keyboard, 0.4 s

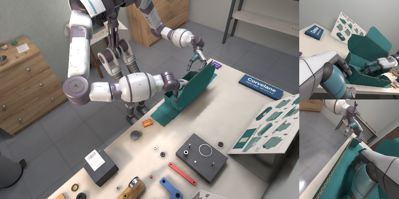R 119 886 740, 11 99 -9, 70 -2 71, 107, tips 17 -5 153, 27 121 155, 6 123 155. L 215 867 953, -65 40 -65, -71 0 71, 41, tips 21 -27 153, 30 -87 155, 6 -89 155. Base. Camera 907, -8 77 63, 99 10 0

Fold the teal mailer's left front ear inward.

R> z3 L> a17 s34 x4 thumb 0 -3 1 index 0 3 0 middle 0 4 0
